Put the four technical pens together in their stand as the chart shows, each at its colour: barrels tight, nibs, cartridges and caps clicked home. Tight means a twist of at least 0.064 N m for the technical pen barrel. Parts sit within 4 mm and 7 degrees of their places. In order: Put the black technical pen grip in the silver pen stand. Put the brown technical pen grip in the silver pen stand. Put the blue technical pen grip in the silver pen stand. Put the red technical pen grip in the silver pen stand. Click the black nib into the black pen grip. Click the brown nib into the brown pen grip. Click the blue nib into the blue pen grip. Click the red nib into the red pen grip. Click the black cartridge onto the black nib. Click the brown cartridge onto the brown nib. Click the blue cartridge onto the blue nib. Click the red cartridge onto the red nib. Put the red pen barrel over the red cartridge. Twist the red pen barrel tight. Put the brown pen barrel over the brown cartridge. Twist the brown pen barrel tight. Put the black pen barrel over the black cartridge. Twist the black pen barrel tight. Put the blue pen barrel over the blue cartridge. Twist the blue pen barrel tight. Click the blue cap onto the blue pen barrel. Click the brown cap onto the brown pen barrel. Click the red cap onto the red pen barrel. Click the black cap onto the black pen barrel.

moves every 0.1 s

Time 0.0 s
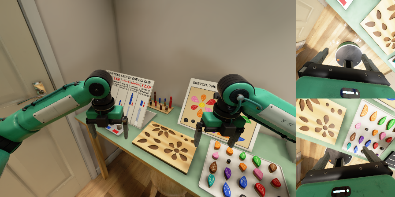C529 R557591324500600500600500497110e636575295 L464590334500600500600500497110e381575316 E501529

R500499499 L500499499
R500498499 L500498499
R500495499e499497501 L500495499e500497500
R499491499e499492501 L499491499e500492500
R499487499e499487500 L499487499e500488500
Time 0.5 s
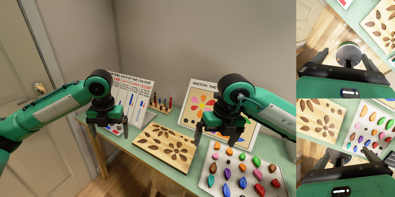C529 R557590324500600500600500497110e636575295 L464590334500600500600500497110e381574316 E501529

R499483498e500484500 L500483499e500484500
R500479498e500480500 L500479499e501480500
R500475499e499478501 L500476498e501478500
R500471499e499475502 L500472499e501475501
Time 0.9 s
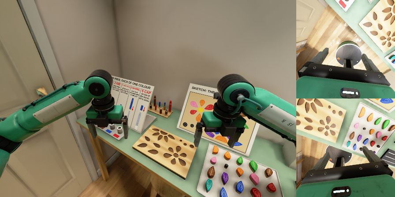C529 R557590324500600500600500497110e636575295 L464590334500600500600500497110e382575316 E501529

R499475499e499479502 L500475499e501478501
R500478499e499481501 L499478499e501481501
R500480500e499483501 L499480499e501482500
R500480499e499481500 L500479499e500481500
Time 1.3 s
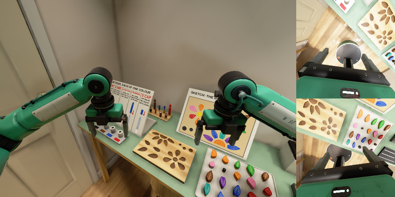C529 R557589324500600500600500497110e636574296 L464588334500600500600500497110e382574316 E501529

R499477499e499478501 L500477499e501478500
R499475499e499477501 L500476499e500477500
R499476499e499477501 L499476499e500477500
R500478499e500479500 L499478499e500479500
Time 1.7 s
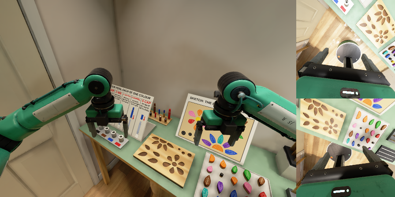C529 R557589324500600500600500497110e635573296 L464589334500600500600500497110e382573316 E501529

R500477499e500479500 L500477499e501479500
R500476498e499479501 L500476498e501479501
R500481498e499482500 L500480498e500482500
R500481499e500481500 L499481499e499481499
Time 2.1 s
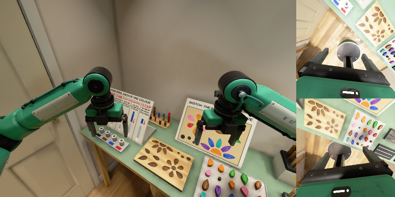C529 R557589324500600500600500497110e636574296 L464588333500600500600500497110e382574316 E501529

R499478499e499479501 L500478499e500479500
R499477499e499478501 L500477499e501479500
R499477499e499479501 L500477499e501479500
R500475499e499477501 L499476499e500477500
